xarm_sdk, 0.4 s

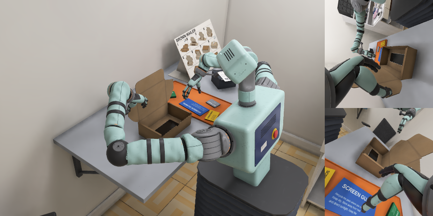R 468 -261 104, 0 2 -100, 29 96 2, 81, tips 13 -11 103, 18 89 104, 3 89 105. L 514 133 216, 40 -20 -89, 39 92 -3, 57, tips 12 -4 104, 18 -74 105, 4 -74 105. Base. Camera -336 1014 1098, 50 -63 -59, -78 -62 0
right.set_servo_cartesian([468.2, -260.5, 104.1, 178.6, -0.1, 163.1])
right.set_gripper_position(850)
right.move_thumb(13.0, -10.5, 103.3)
right.move_index(18.0, 89.1, 104.2)
right.move_middle(3.4, 89.2, 105.4)
left.set_servo_cartesian([514.3, 132.8, 215.6, -178.3, 26.4, 157.8])
left.set_gripper_position(606)
left.move_thumb(12.5, -3.9, 104.4)
left.move_index(17.6, -74.2, 105.3)
left.move_middle(3.7, -73.8, 105.1)
base.move(0.0, 0.0, 0.0)

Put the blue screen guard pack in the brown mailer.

right.set_servo_cartesian([468.2, -285.9, 102.9, 178.8, 0.0, 171.7])
right.move_thumb(13.2, -9.7, 103.4)
right.move_middle(3.4, 89.4, 105.3)
left.set_servo_cartesian([514.3, 133.0, 215.6, -178.3, 26.4, 157.8])
left.set_gripper_position(604)
left.move_thumb(12.7, -3.9, 104.3)
left.move_index(17.6, -73.8, 105.2)
left.move_middle(3.6, -74.2, 105.0)
